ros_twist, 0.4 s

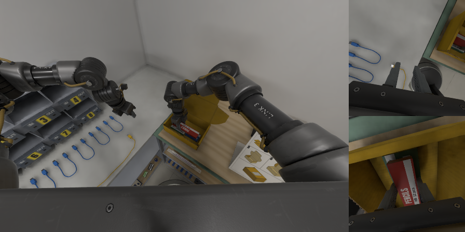R 512 -56 56, -12 -17 -98, 81 -59 0, 45. L 500 227 206, 21 -9 -97, -43 -90 0, 32. Base. Head -1 54. Camera 123 -1 712, 58 -1 -81, -2 -100 0

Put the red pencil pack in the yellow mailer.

right_twist: {linear: {x: 0.002, y: 0.000, z: -0.013}, angular: {x: 0.00, y: 0.00, z: 0.00}}
right_gripper: {position: 0.039}
left_twist: {linear: {x: 0.000, y: 0.000, z: 0.000}, angular: {x: 0.00, y: 0.00, z: 0.00}}
left_gripper: {position: 0.032}
cmd_vel: {linear: {x: 0.000, y: 0.000}, angular: {z: 0.000}}
head: {pan: 0.00, tilt: 0.00}
